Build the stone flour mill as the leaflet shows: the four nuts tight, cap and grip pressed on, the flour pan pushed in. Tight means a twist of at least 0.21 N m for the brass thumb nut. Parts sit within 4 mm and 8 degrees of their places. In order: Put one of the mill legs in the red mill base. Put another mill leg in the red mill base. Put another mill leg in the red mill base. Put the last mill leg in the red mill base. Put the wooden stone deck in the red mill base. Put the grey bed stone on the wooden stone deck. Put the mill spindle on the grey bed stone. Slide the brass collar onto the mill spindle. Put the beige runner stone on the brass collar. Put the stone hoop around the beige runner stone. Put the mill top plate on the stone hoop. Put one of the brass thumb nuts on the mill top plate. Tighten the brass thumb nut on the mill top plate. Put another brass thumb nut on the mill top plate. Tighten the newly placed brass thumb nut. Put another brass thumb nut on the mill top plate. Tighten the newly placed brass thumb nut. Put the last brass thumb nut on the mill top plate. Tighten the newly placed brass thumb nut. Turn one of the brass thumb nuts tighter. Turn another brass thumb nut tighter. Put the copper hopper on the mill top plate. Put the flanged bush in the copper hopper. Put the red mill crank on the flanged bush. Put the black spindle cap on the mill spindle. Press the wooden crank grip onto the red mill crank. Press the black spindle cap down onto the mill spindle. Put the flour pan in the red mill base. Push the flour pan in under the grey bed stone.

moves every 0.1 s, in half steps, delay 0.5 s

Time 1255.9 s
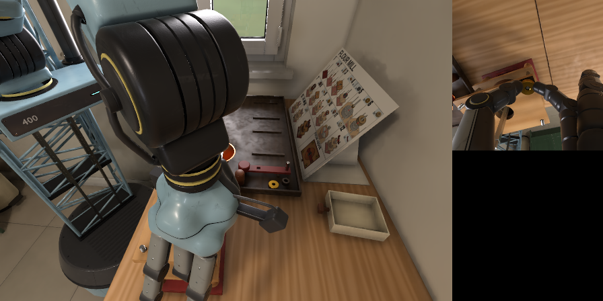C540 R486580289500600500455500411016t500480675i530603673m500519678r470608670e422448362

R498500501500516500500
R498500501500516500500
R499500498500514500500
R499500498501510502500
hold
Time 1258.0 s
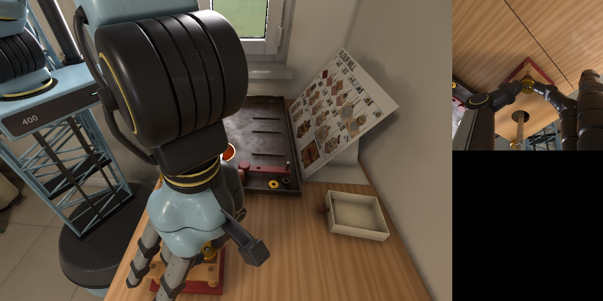C540 R486580289500600501421500438017t500479675i530603673m500519677r470608670e425449366

hold
R500500500
hold
hold
R498500501
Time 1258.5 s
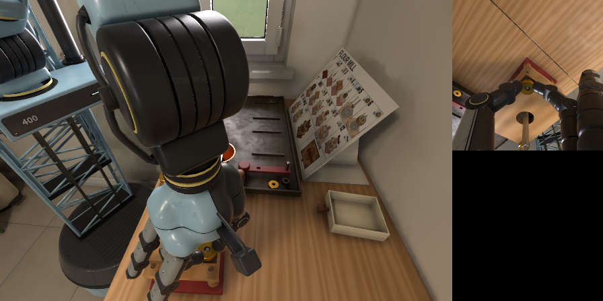C540 R486580288500600500415500448016t500479675i530603673m500518677r470608670e426450367

R500500500
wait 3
Rm500479492
Rt500507498i500502499m500490497
Rt500499500i500501500m500499500
Rm500500499
Rt500499500m500500499
Ri500499501m500500499
Rt500499500i500502499m500501500r500502499
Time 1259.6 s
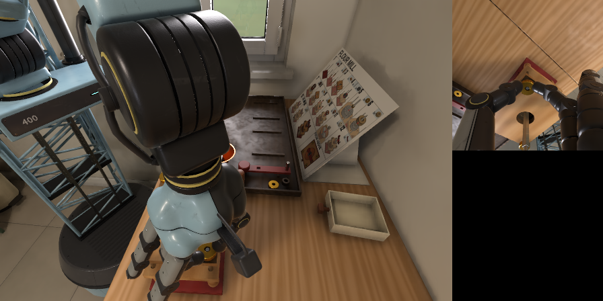C540 R486580288500600500415500448016t500479675i530603673m500518677r470608670e427450367

Rt500494500i500505497m500505500r500504497
Rt500490500i500512492m500510501r500508494
Ri500508494r500512491
Rt500495500i500512491m500505500r500510492
Rt500499500i500508494m500501500r500509493
hold
R498500501500488500500i500505496r500504497
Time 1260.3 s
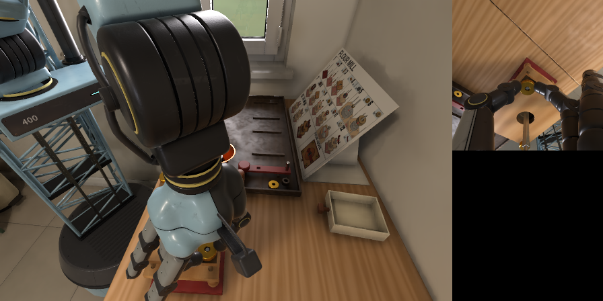C540 R486580288500600500415500448022t500476676i530605672m500522677r470609670e427450367

R498502504500468500500i500505495r500502498
R498502504500440500500i500505495
R500502503500416500500i500505496
R501502502500402500500
R497500503501400502500
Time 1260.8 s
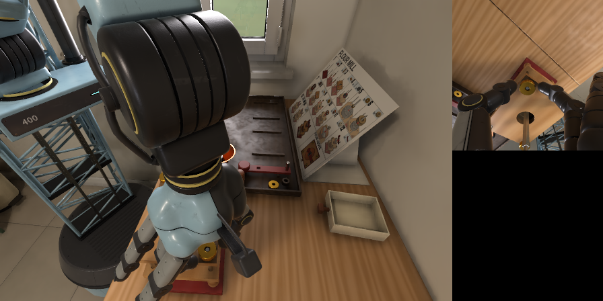C540 R486580288500600500414500448037t500468676i530618663m500529678r470623659e427450367

R487502506503410503500i500505496
R490502500501428502500
R499502498500456500500i500502498
R500502500500480500500
hold
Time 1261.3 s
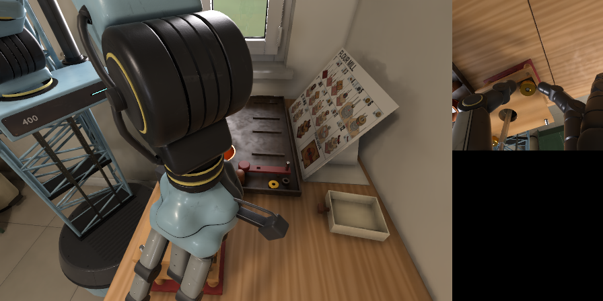C540 R487580288500600499455499411038t500468676i530621660m500529678r470625657e422448362

hold
hold
hold
hold
Rt500502500m500497500
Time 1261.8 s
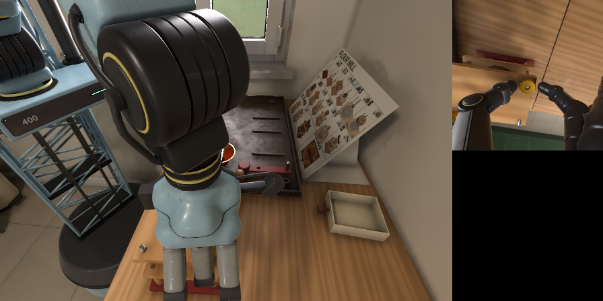C540 R485580289499600500507500400037t500469676i530625657m500529678r470625657e418447357

Rt500505500m500495500
R500500500
Rt500504500m500495500
Rt500505500m500495500
Rm500495500
Rt500505500m500495500
Rt500499500m500499500
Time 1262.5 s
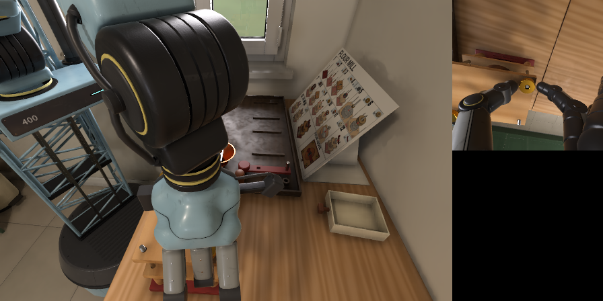C540 R485580289499600500507500400032t500471676i530625657m500526678r470625657e418447357

Rt500505498i500498502m500492497r500498502
Rt500511496i500493506m500483493r500493506
Rt500516494m500476490
Ri500493506m500478491r500493506
Rt500514495i500492506r500492506
Ri500492506r500492506
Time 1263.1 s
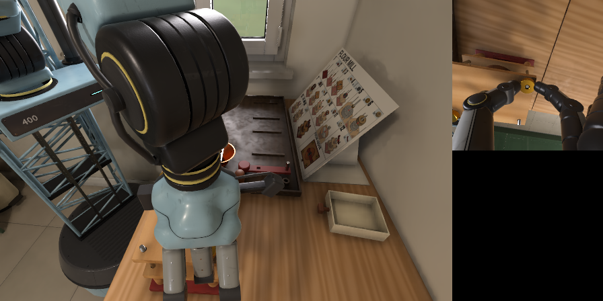C540 R485580289499600500507500400022t500476676i530625657m500521678r470625657e418447357

Ri500492506r500492506
R500500500500506500500i500492505r500492505
R500500500500518500500
R500500500500528500500i500497502r500497502
R500500500500534500500i500496502r500496502
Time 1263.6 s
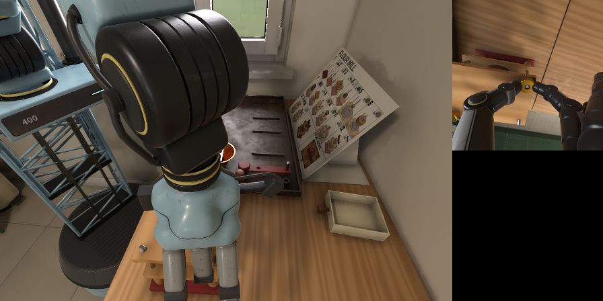C540 R485580289499600500507500400017t500478675i530617664m500518677r470617664e418447357

R500500500500534500500
R501500502500534500500i500498501r500497501
R500500500498534501500i500497501r500497501
R500500500498534501500i500497502r500496502
R500500500500534500500t500512496m500478491r500495502
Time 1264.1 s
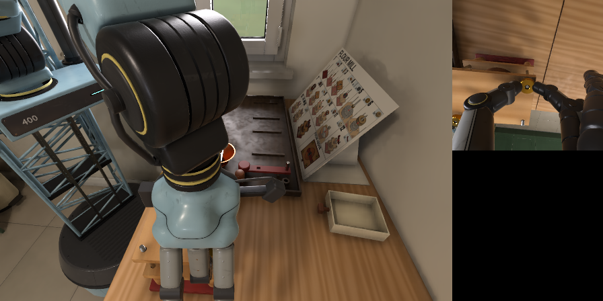C540 R485580289499600500496500400017t500478675i530606671m500518677r470606671e419447358

R500502500499536498500i500496501r500495502
R500502500500532500500i500499500
R500506503498522501500t500508497m500485494
R498508501500516500500t500503499m500491497r500503499
R497508503500512500500t500499501i500506497m500495499r500508496
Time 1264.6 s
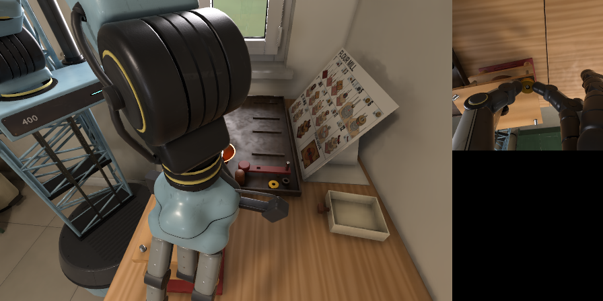C540 R486580289499600500467500406016t500479675i530601674m500518677r470600674e421448361

R497508503501512502500i500509495r500512494
R498508501501512502500i500511494r500512493
R500510503500514500500i500509494m500495498r500510494
R500510503500522500500i500506496
R500508503498530501500i500504497r500504497
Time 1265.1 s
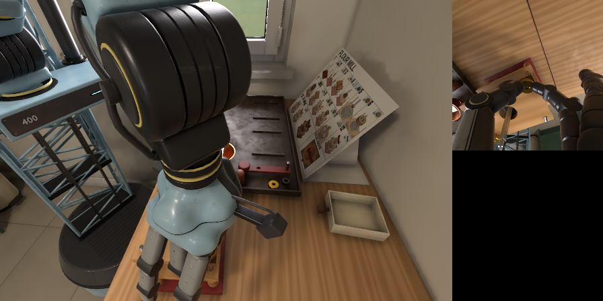C540 R486579289500600500445500416012t500481674i530599675m500517677r470596676e423448363

R500510503501534502500
R498510501501530502500
hold
hold
hold
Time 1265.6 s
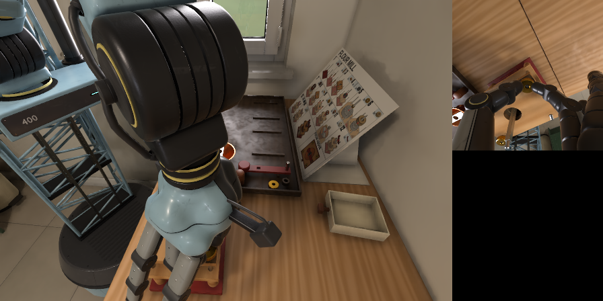C540 R486579289500600500435500424014t500479675i530611668m500517677r470611667e423448364

R500500500500500500500
hold
hold
Rt500503499m500495499r500501500
R500500500
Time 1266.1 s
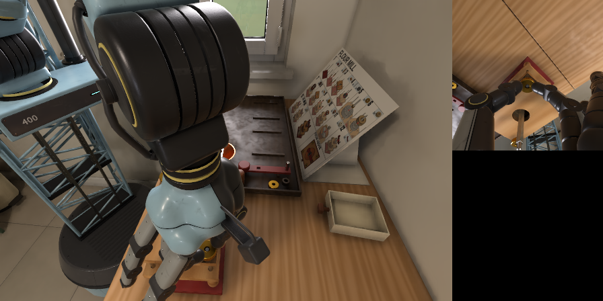C540 R486579289499600500421500438015t500479675i530613666m500517676r470613666e425449366

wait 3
Rm500496499
Rt500501500m500498500
Rt500499500m500501500
hold
Rt500499500m500501500
Rt500498500m500502500
Rt500496500m500503500
Rt500492500i500503498m500509500r500503498
Rt500488500i500507495m500515500r500506495
Rt500488501i500509493m500515501r500508494
Ri500507494m500509501
Ri500504496
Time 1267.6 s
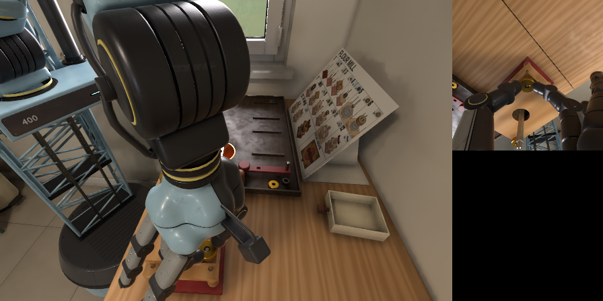C540 R486579289499600500421500438018t500477675i530613666m500518677r470614666e425449366

Rt500498500i500504496r500505496
Rr500505496
R500498503
R500490503
R501482502
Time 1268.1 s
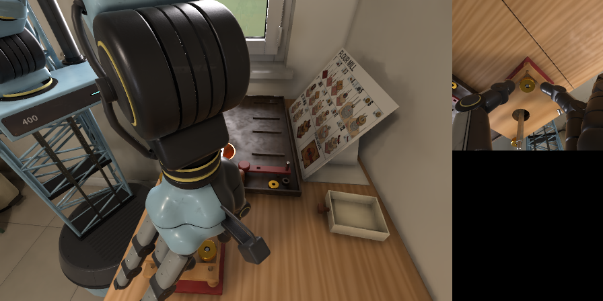C540 R486579289499600500421500438046t500464676i530621660m500534678r470620662e425449366

R500482500r500502498
R500488500
R500494500
Rr500503497
hold
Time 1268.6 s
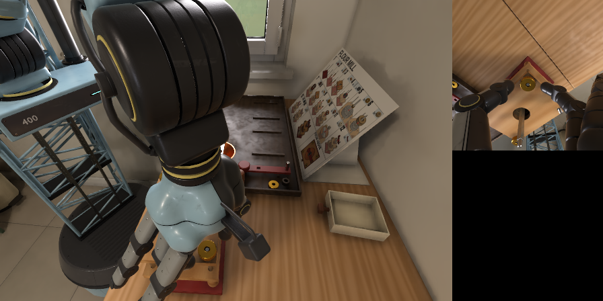C540 R486578289499600500421500438048t500463676i530621660m500534678r470623659e425448366

hold
Rt500498501m500502501
Rt500486505m500515504
Rt500465505m500534504
Rt500453501m500546501
Rt500458497m500542496
Rt500474495
Rt500485496
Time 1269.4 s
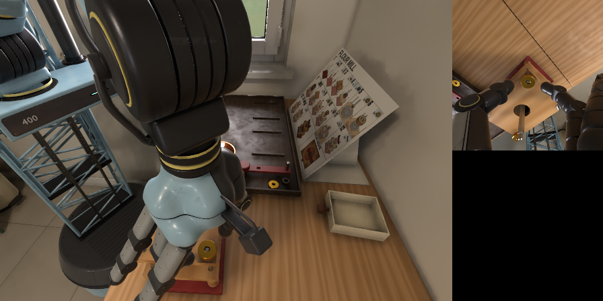C540 R486575289499600500421500438050t500462676i530621660m500535679r470622659e424447367

Rt500491497
Rt500495498
R500500500500494500500t500502499i500504496m500497500r500502498
R500500500500478500500t500507500m500494500
R500500500500458500500t500509500m500491500
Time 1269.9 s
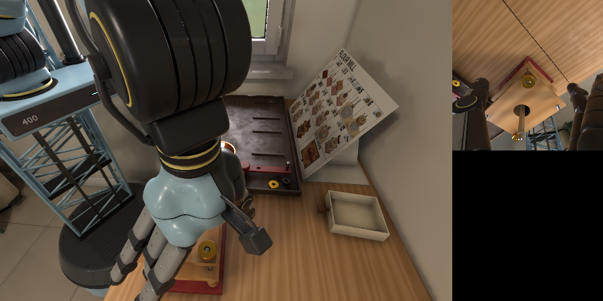C540 R486575289499600500421500438152t500413678i530621660m500588679r470622659e424447367

R500500500500438500500t500510499i500504496m500490499
R498500501500426500500t500510499m500489499
R497500500500422500500t500508499m500489499
R497500500500420500500t500507500m500490500
R500500500500420500500t500506500m500490500
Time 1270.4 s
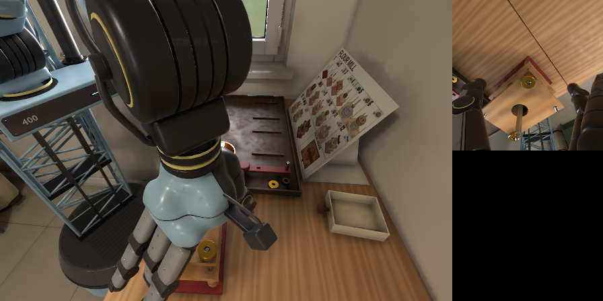C540 R486575289499600500428500431150t500412677i530621661m500585679r470622660e423447367

R500500500500420500500t500507500m500489501
R499500498501422502500t500507499m500488500
R499500498503422500500t500508499m500488500
R500500500502422499500t500508500m500488500
R500498500500422500500t500509500m500489498
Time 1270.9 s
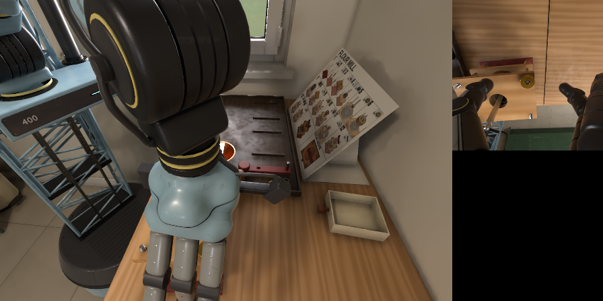C540 R486576289499600499488499401121t500425676i530620661m500569678r470621660e418445361

R500498503500420500500t500509500m500488493
R500500500500420500500t500510500m500488488
R499500498502422499500t500510500m500489485
R499498498503422500500t500509500m500490489
R500500500501422502500t500509497m500497494
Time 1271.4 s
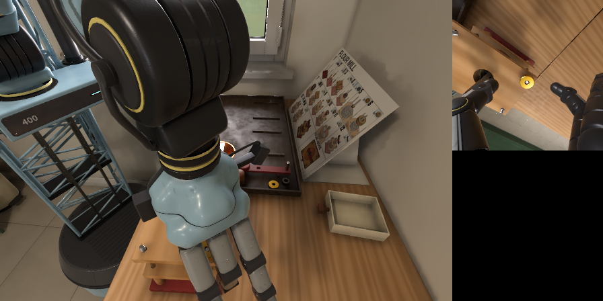C540 R485576289499600499556500417093t500435676i530620661m500552678r470621660e413444355

R500500500500420500500t500510492m500497498
R500500500500420500500t500512487m500497499
R499498498500422500500t500511484
R502500499500422500500t500511489
R500500500502428499500t500505498i500504496m500497499
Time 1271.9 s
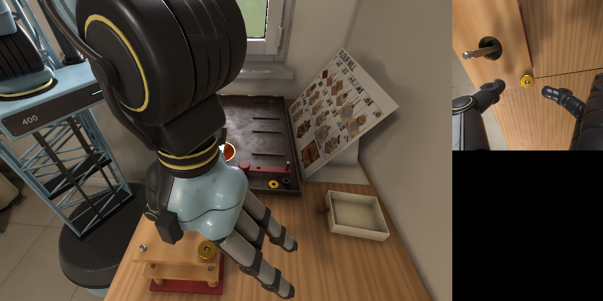C540 R485575289499600500597500474062t500448676i530620661m500533661r470621660e408444348

R500500500502442499500t500500505i500502498m500492498r500501499
R500504500500464500500t500495502i500505496m500499500r500503497
R500510500500484500500t500500498m500502501
R500516503t500503496
R498520501
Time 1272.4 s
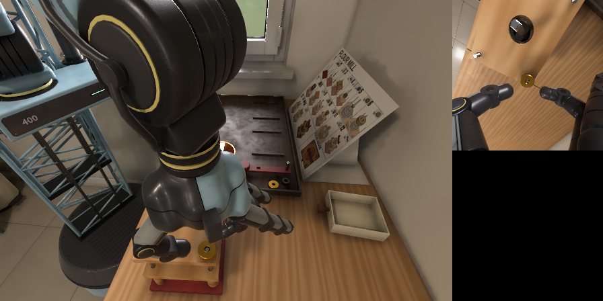C540 R485575289500600499590500544042t500465659i530620661m500530660r470621660e403445342

R500518503
R501514502t500502499i500502498r500505496
R500508500
hold
Ri500503497r500501499
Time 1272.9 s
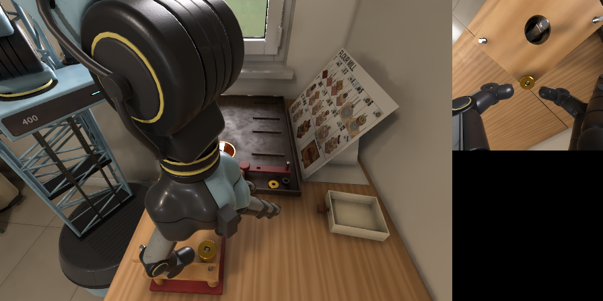C540 R485578289500600500578500563040t500465659i530623659m500529660r470621661e401446338

hold
hold
R500502500
R499506498
R499510498
R499512498
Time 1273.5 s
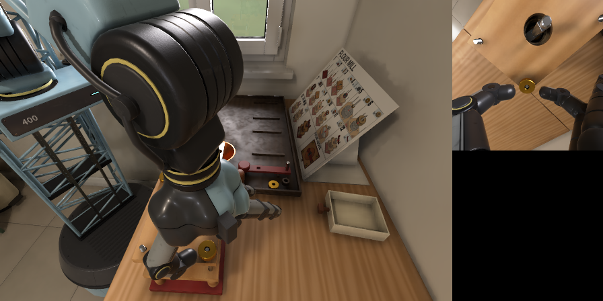C540 R485580289500600500578500563039t500468658i530622659m500530660r470625657e402447338

R500512500
R500510500
R500508500
R498508501
R498506501
R500506500
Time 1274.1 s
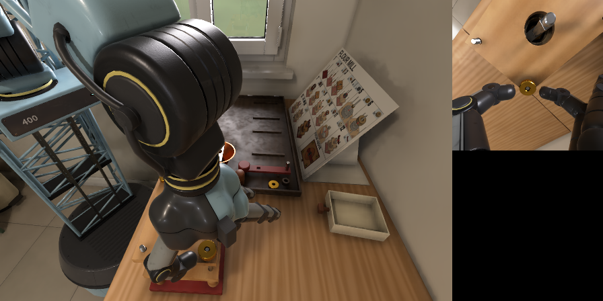C540 R485582289500600500578500563039t500468658i530622659m500530660r470625657e402448337

R500506500
R499506498
hold
hold
R500502500
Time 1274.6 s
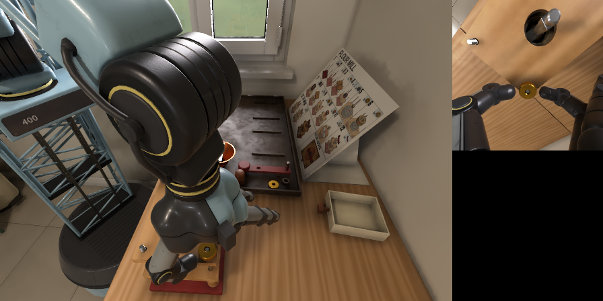C540 R485584289500600500578500563039t500468658i530622659m500530660r470625657e403449336

R500504500
hold
R499504498
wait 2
R500502500t500501500i500502498
R500500500t500505500m500495500
hold
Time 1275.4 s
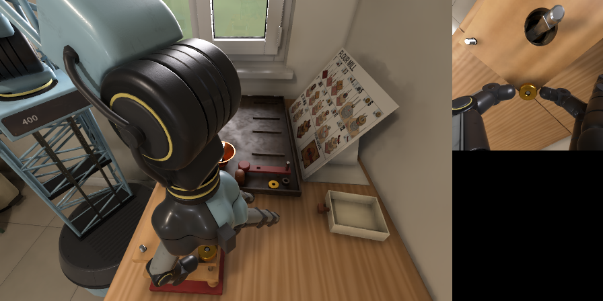C540 R485585289500600500578500563039t500468658i530622659m500530660r470625657e403449336

Ri500503497
Rt500503500m500496500
Rm500496500
Rt500503500m500496501
Rt500503500m500496500
Rt500504500m500495500
Rm500495500
Rt500504500m500499500
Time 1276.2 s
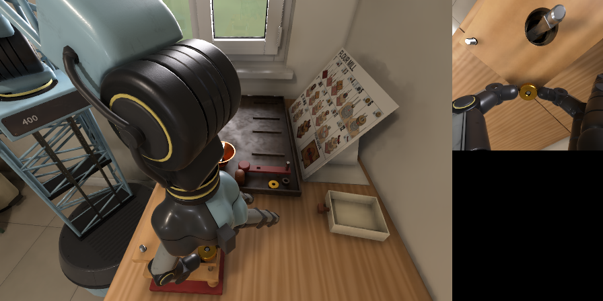C540 R485585289500600500578500563030t500473658i530621660m500525659r470625657e403449336

hold
Rt500504500
Rm500499500
Rt500504500m500499500
hold
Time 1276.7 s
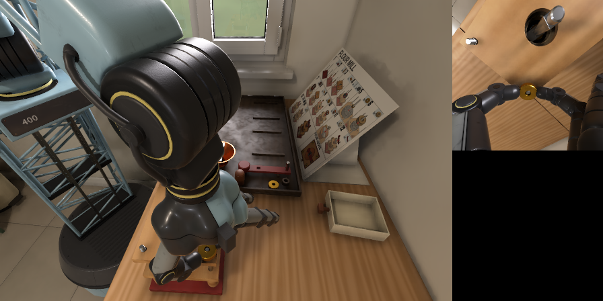C540 R485585289500600500578500563025t500475658i530621660m500523660r470625657e403449336

hold
Rt500503499m500499499
hold
hold
Rm500499500
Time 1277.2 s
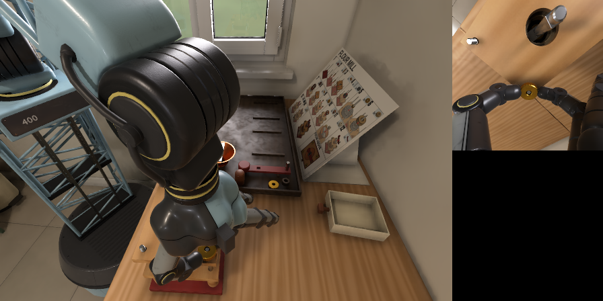C540 R485585289500600500578500563024t500478658i530621660m500525661r470625657e403449336

Rm500499500
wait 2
Rt500502498i500502498m500493497r500498502
Rt500506496i500499501m500486494r500494505
Rt500510494i500495504m500481491r500493506
Ri500493505m500485493r500493506
Rt500511495i500492506r500492506
Ri500492506m500486494r500492506
Ri500492505r500492506
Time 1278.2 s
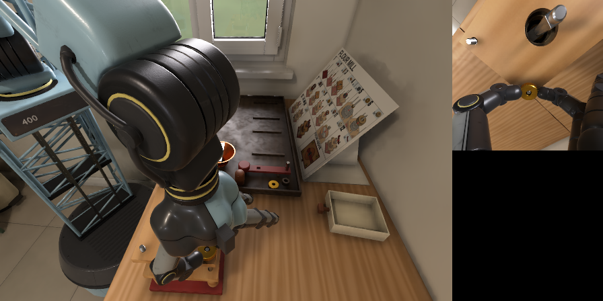C540 R485585289500600500578500563021t500479657i530620661m500524659r470624658e403449336

R502498499500508500500i500495504r500492505
R502500499500518500500
R500500500500522500500i500497502r500497502
R500500500500524500500i500498501r500496502
R500500500498524501500t500511495i500499500m500484493r500495502
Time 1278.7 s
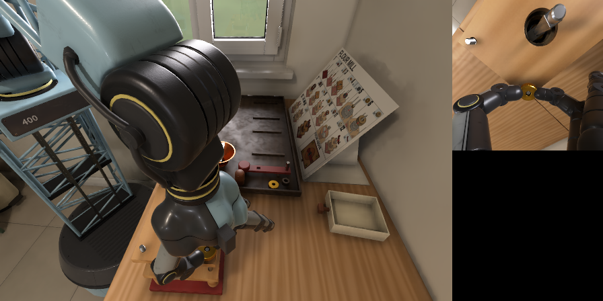C540 R485586289500600500578500563016t500480657i530611668m500520658r470612667e403449336

R500500500498526501500i500499500r500497501
R501500502500526500500i500498501r500496502
R500500503500526500500i500495502r500494503
R500500503500524500500
R499500506500524500500i500496502
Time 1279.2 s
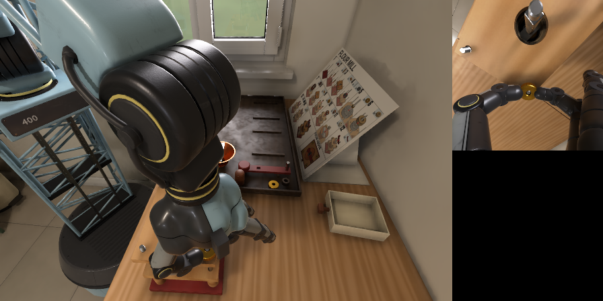C540 R485586289500600500587500550017t500480657i530604672m500520658r470604672e404449337

R499500506501524502500t500511494i500495502r500498501
R499500506501524502500
R499500506500520500500
R501500504500514500500
R501500504498510501500
